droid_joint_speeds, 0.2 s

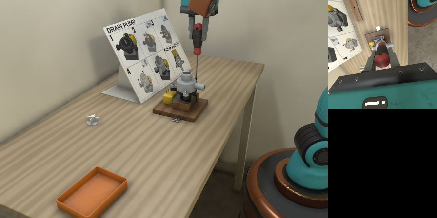R joints -3 -12 101 0 90 -68, 533 29 255, 0 0 -100, -95 32 0, 32. Camera 508 1040 526, 12 -87 -48, -99 -13 0

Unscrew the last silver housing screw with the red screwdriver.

[0.01, 0.00, 0.00, 0.01, -0.02, -2.03, 0.80]
